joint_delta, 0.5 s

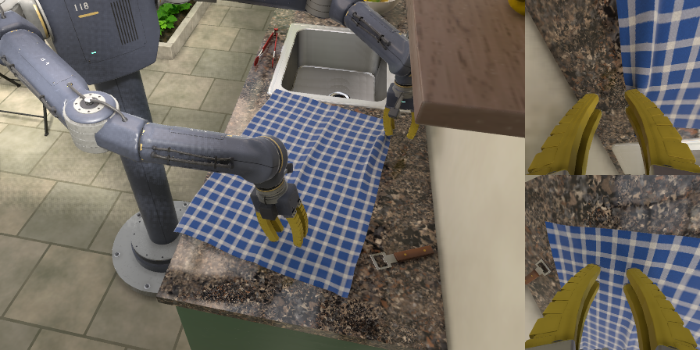R joints 83 -3 -92 45 -122 80 -92, 788 89 46, 25 15 -96, -83 -47 -29, 40. L joints 80 56 -87 62 108 -90 -27, 685 602 33, 13 8 -99, -86 -48 -15, 40. Camera 1191 -277 837, -55 40 -73, 59 81 0

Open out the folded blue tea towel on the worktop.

R500499500498500500499499 L474502502510483530499486
